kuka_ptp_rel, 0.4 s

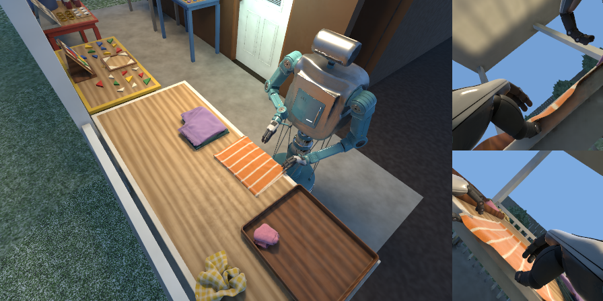R joints -1 31 -57 124 -53 -52 69, 362 -65 847, 55 14 -82, 80 20 57, 30, tips 15 25 124, 21 69 125, 4 69 125. L joints -17 13 -24 92 29 41 -25, 399 144 817, 90 -13 -41, -41 6 -91, 36, tips 15 -21 124, 21 -72 125, 4 -72 125. Torso joints 329. Base. Camera 1215 565 1970, -41 -49 -77, -80 60 4

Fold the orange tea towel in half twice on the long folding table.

R: GRIP(29.9)
L: PTP_REL {A1 -0.32, A2 0.09, A3 -0.25, A4 -0.61, A5 -0.23, A6 0.96, A7 0.23}
L: GRIP(25.8)
L: SET_thumb({thumb_x -0.1, thumb_y -5.8, thumb_z 0.5})
L: SET_index({index_x 0.0, index_y 4.0, index_z 0.0})
L: SET_middle({middle_x 0.0, middle_y 5.0, middle_z 0.0})
